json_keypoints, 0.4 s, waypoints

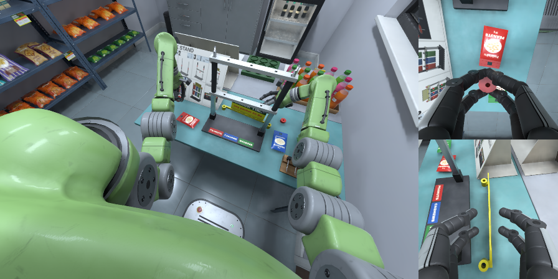R 704 -12 131, 8 70 -71, 99 -11 0, 36, tips 19 -25 147, 18 26 147, -18 26 147, -18 -25 146. L 547 403 152, 0 1 -100, -100 0 0, 0, tips 19 1 146, 18 -6 146, -18 -7 145, -18 7 147. Base. Camera 97 28 671, 47 21 -86, 40 -92 0
{"right": {"points": [695.3, -96.6, 215.6, 676.7, -9.2, 130.8, 732.2, -15.4, 130.5], "thumb": [18.7, -25.5, 146.7], "index": [18.4, 26.4, 146.8], "middle": [-18.4, 25.9, 146.5], "ring": [-18.4, -25.4, 146.3]}, "left": {"points": [546.4, 402.1, 271.5, 536.5, 402.8, 151.5, 556.5, 402.8, 151.5], "thumb": [19.4, 1.1, 145.7], "index": [18.4, -5.7, 146.5], "middle": [-18.4, -6.9, 145.1], "ring": [-18.4, 7.5, 146.7]}, "base": [0.0, 0.0, 0.000]}

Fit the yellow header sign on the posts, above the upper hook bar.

{"right": {"points": [699.0, -96.2, 193.6, 688.4, -9.4, 109.0, 728.9, -13.9, 109.1], "thumb": [18.7, -17.3, 146.7], "index": [18.4, 17.5, 146.9], "middle": [-18.4, 18.3, 146.5], "ring": [-18.4, -19.4, 146.3]}, "left": {"points": [546.4, 402.2, 271.3, 536.6, 402.9, 151.3, 556.6, 402.9, 151.4], "thumb": [18.7, -3.1, 143.6], "index": [18.4, 4.5, 141.8], "middle": [-18.4, -0.3, 142.2], "ring": [-18.4, -3.1, 142.0]}, "base": [-0.1, 0.1, 0.000]}
